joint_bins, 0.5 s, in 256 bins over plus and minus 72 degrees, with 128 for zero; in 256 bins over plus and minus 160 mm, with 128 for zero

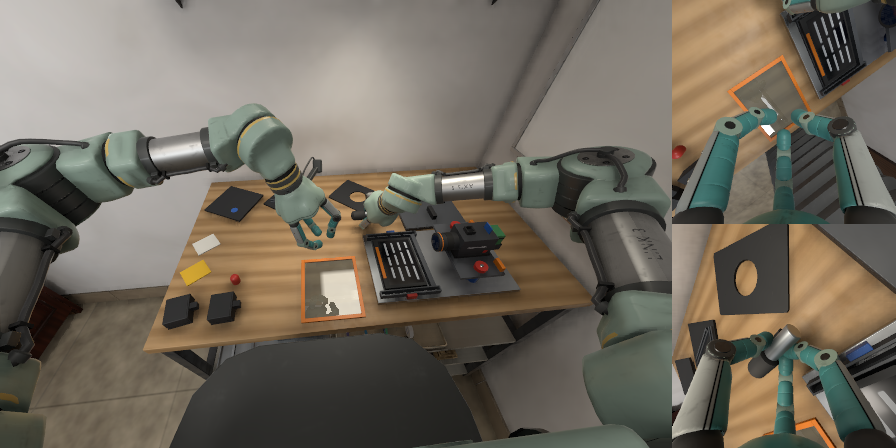R joints 92 37 -113 102 -146 61 56, 620 -161 830, 56 12 -82, -80 -17 -57, 12, tips 0 -22 147, 0 7 144, -11 9 142. L joints 93 24 -86 107 -109 88 -33, 455 -12 949, 0 -34 -94, 0 -94 34, 20, tips 0 18 147, 16 -9 147, -15 -9 147. Torso joints 307. Base. Head -6 46. Camera 107 -9 1343, 69 -7 -72, -10 -100 0

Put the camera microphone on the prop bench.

126 127 126 127 126 126 131 0 128 128 128 128 128 128 128 128 128 128 128 128 128 128 128 128 35 128 128 128 128 128 128 128 128 128 130 128 128 128 128 128
